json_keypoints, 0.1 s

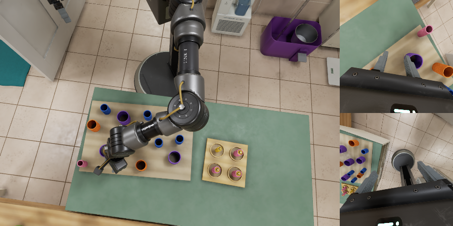R 453 60 428, 0 0 -100, 0 -100 0, 110. L 539 604 120, 37 8 -92, 21 -98 0, 45. Camera 363 748 1101, -14 -25 -96, -91 41 3
{"right": {"points": [452.5, 60.1, 547.7, 452.5, 125.0, 427.6, 452.5, -5.0, 427.7]}, "left": {"points": [494.1, 594.4, 230.8, 545.9, 572.3, 120.0, 532.1, 635.6, 119.9]}}

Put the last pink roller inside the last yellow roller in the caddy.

{"right": {"points": [453.0, 59.5, 547.5, 452.9, 124.5, 427.5, 452.9, -5.5, 427.6]}, "left": {"points": [546.1, 571.9, 228.5, 596.6, 545.5, 118.0, 587.9, 609.7, 117.7]}}
